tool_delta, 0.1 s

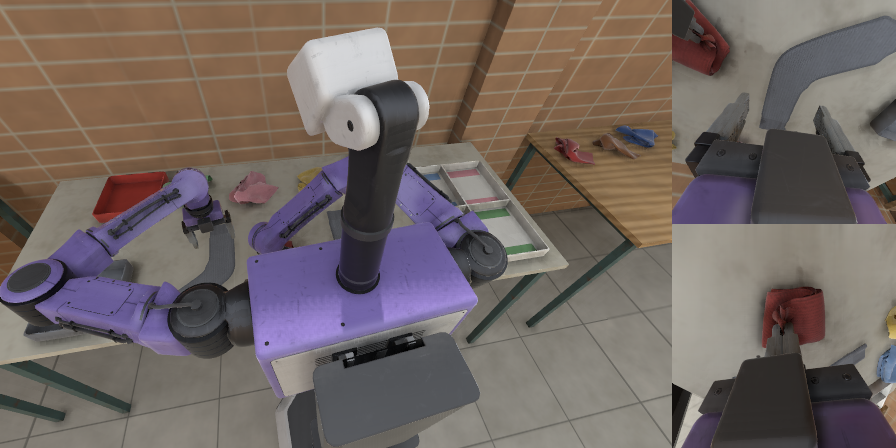R -157 827 564, 0 93 37, 0 -37 93, 5. L -335 727 560, 0 100 0, -93 1 -37, 94. Base. Camera 1667, 2 76 65, 100 -3 0

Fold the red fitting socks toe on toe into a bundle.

R500499502500500500495 L500500500 B500500500
